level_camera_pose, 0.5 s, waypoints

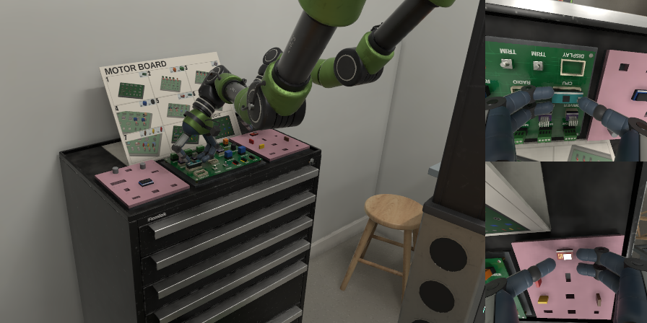R 60 558 1445, -5 100 -4, 77 6 64, 27, tips 0 -23 130, 12 22 130, -12 21 131. L -117 554 1165, -8 99 -8, -77 -12 -63, 32, tips 0 25 129, 12 -24 131, -12 -24 131. Base. Camera 593, 1 43 91, 100 -3 0
R515640611495600496577506564027t500500500i500500500m500500500 L471639541492599492423488437032t500500500i500500500m500500500 B500500500

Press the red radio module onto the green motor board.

R515643611495600496577506564014t500507500i500493500m500492499 L471642541492599491423488438018t500493497i500505498m500505498
